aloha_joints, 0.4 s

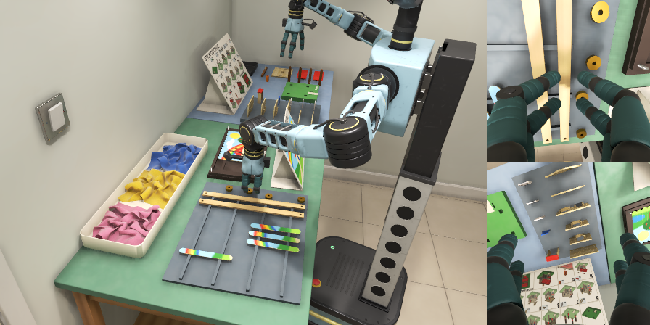R joints 91 47 -65 91 -89 115 133, 495 -252 321, 0 0 -100, 0 100 0, 112, tips 19 -66 131, 19 66 131, -19 66 131, -19 -66 131. L joints 81 99 -101 123 -94 67 -48, 343 384 80, 5 -13 -99, 31 -94 14, 18, tips 19 17 131, 19 -17 132, -19 -17 131, -19 17 131. Torso joints 708. Base. Camera -69 1231 798, 39 -74 -56, -88 -48 2
[1.421, 1.722, -1.765, 2.146, -1.646, 1.170, -0.839, 0.16, 0.019, 0.017, 0.131, 0.019, -0.017, 0.132, -0.019, -0.017, 0.131, -0.019, 0.017, 0.131, 1.583, 0.828, -1.135, 1.580, -1.556, 2.016, 2.328, 1.00, 0.019, -0.066, 0.131, 0.019, 0.066, 0.131, -0.019, 0.066, 0.131, -0.019, -0.066, 0.131, 0.708, 0.000, 0.000, 0.000]

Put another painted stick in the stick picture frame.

[1.444, 2.057, -1.835, 2.173, -1.704, 1.211, -1.142, 0.16, 0.019, 0.018, 0.131, 0.019, -0.017, 0.131, -0.019, -0.017, 0.131, -0.019, 0.017, 0.131, 1.589, 0.830, -1.147, 1.579, -1.553, 2.008, 2.327, 1.00, 0.019, -0.066, 0.131, 0.019, 0.066, 0.131, -0.019, 0.066, 0.131, -0.019, -0.066, 0.131, 0.709, 0.000, 0.000, 0.000]
